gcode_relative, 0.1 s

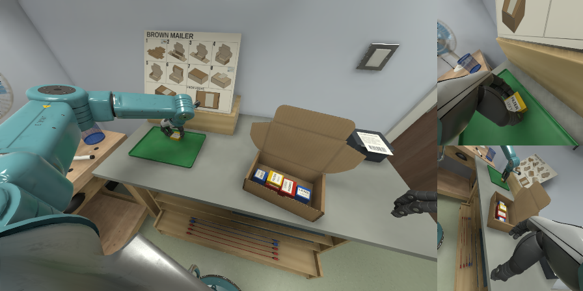R 410 -270 1033, 1 0 -100, 50 86 0, 85, tips 15 -3 124, 21 97 125, 4 97 125. L 512 461 902, 20 3 -98, 15 -99 0, 40, tips 15 -19 124, 21 -74 125, 4 -74 125. Base. Head 29 44. Camera 152 39 1335, 63 35 -70, 48 -88 0

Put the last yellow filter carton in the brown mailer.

T1 G91 G1 X0.0 Y0.0 Z0.0 A0.0 B0.0 C0.0 S84.5
T2 G91 G1 X0.0 Y0.0 Z0.0 A0.0 B0.0 C0.0 S25.5
